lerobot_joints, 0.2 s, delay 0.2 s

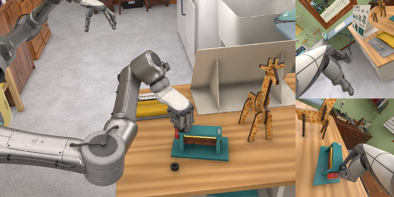R joints 73 34 -62 99 46 -117 115, 704 -126 110, 1 0 -100, 65 -76 1, 11, tips 15 30 134, 16 68 135, 7 47 77, -11 44 68. L joints 15 82 22 130 82 -96 40, 490 464 266, 0 0 -100, -100 0 0, 104, tips 9 10 133, 25 -112 135, 6 -113 135, -11 -113 131. Torso joints 645. Camera 510 -903 758, 10 83 -55, 98 -17 -8
{"right_j1.pos": 72.7, "right_j2.pos": 34.4, "right_j3.pos": -61.9, "right_j4.pos": 98.6, "right_j5.pos": 46.1, "right_j6.pos": -116.7, "right_j7.pos": 114.9, "right_grip.pos": 11, "right_thumb_x.pos": 15.2, "right_thumb_y.pos": 30.1, "right_thumb_z.pos": 133.7, "right_index_x.pos": 16.4, "right_index_y.pos": 68.3, "right_index_z.pos": 135.5, "right_middle_x.pos": 6.6, "right_middle_y.pos": 47.2, "right_middle_z.pos": 77.4, "right_ring_x.pos": -10.6, "right_ring_y.pos": 43.5, "right_ring_z.pos": 68.1, "left_j1.pos": 14.9, "left_j2.pos": 81.6, "left_j3.pos": 22.2, "left_j4.pos": 129.8, "left_j5.pos": 81.7, "left_j6.pos": -95.6, "left_j7.pos": 40.0, "left_grip.pos": 100, "left_thumb_x.pos": 8.8, "left_thumb_y.pos": 9.9, "left_thumb_z.pos": 133.1, "left_index_x.pos": 24.9, "left_index_y.pos": -112.5, "left_index_z.pos": 134.8, "left_middle_x.pos": 6.5, "left_middle_y.pos": -112.6, "left_middle_z.pos": 135.3, "left_ring_x.pos": -11.4, "left_ring_y.pos": -113.3, "left_ring_z.pos": 131.3, "t1.pos": 644.5}

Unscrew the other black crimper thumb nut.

{"right_j1.pos": 72.8, "right_j2.pos": 34.3, "right_j3.pos": -61.8, "right_j4.pos": 98.7, "right_j5.pos": 46.2, "right_j6.pos": -116.8, "right_j7.pos": 114.9, "right_grip.pos": 0, "right_thumb_x.pos": 16.1, "right_thumb_y.pos": 42.4, "right_thumb_z.pos": 130.3, "right_index_x.pos": 18.4, "right_index_y.pos": 52.8, "right_index_z.pos": 130.7, "right_middle_x.pos": 6.6, "right_middle_y.pos": 47.3, "right_middle_z.pos": 73.2, "right_ring_x.pos": -10.6, "right_ring_y.pos": 44.6, "right_ring_z.pos": 63.2, "left_j1.pos": 14.8, "left_j2.pos": 81.5, "left_j3.pos": 22.3, "left_j4.pos": 129.8, "left_j5.pos": 81.7, "left_j6.pos": -95.6, "left_j7.pos": 40.0, "left_grip.pos": 100, "left_thumb_x.pos": 8.8, "left_thumb_y.pos": 9.9, "left_thumb_z.pos": 133.1, "left_index_x.pos": 24.9, "left_index_y.pos": -112.5, "left_index_z.pos": 134.8, "left_middle_x.pos": 6.5, "left_middle_y.pos": -112.6, "left_middle_z.pos": 135.3, "left_ring_x.pos": -11.4, "left_ring_y.pos": -113.3, "left_ring_z.pos": 131.3, "t1.pos": 644.5}
